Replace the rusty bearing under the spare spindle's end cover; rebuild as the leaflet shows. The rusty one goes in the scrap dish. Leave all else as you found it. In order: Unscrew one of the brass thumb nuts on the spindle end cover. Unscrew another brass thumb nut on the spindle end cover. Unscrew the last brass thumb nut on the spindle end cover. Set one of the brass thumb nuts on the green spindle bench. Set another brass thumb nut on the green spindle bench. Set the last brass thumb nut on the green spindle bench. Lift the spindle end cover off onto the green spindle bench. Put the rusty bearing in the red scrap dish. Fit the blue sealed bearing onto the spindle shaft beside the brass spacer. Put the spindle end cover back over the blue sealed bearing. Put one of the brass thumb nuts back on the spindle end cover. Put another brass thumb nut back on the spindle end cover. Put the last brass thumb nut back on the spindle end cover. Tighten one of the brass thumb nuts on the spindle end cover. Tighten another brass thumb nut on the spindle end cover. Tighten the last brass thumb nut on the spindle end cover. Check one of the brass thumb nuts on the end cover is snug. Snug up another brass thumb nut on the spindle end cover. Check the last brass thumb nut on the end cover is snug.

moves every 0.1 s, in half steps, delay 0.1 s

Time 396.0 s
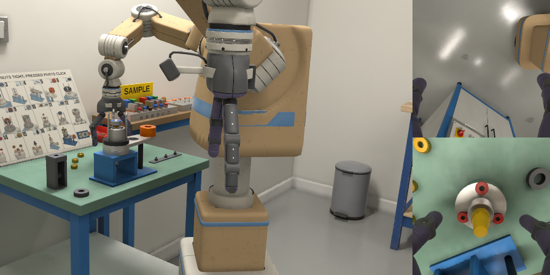C515 R428606625501600500591499542091t500446646i500554647e449509666 L508550401500600500487500599126t500575646i500426647e487477450

R504538500
R502532500
R502518502e496520500
hold
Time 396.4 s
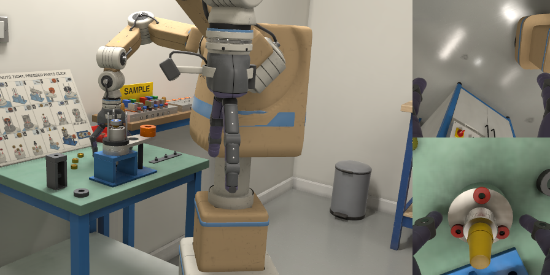C515 R428614624501600500591499542091t500446646i500554647e448514665 L509550401500600500487500599126t500575646i500426647e487477450

R502498502
hold
Rt500509500i500495500
hold
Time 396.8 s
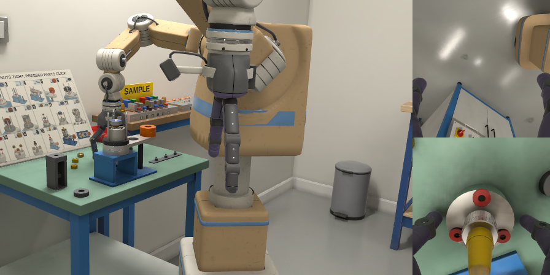C515 R428614625500600500591500542091t500446646i500554647e448514665 L509550401500600500487500599126t500575646i500426647e486477449

hold
Rt500501500i500495500
Rt500494500i500495500
Ri500495500
Ri500495500
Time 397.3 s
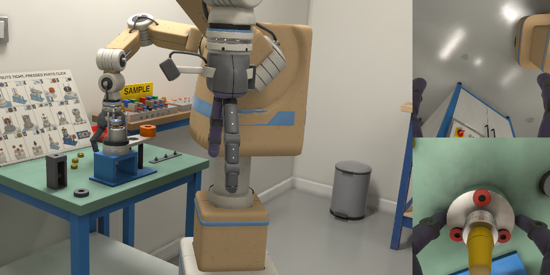C515 R428614624500600500591500542078t500452646i500547647e448514665 L509550401500600500487500599126t500575646i500426647e486477450

Ri500495500
Ri500495500
Rt500506500
Rt500514500i500485499
Rt500522498i500473495
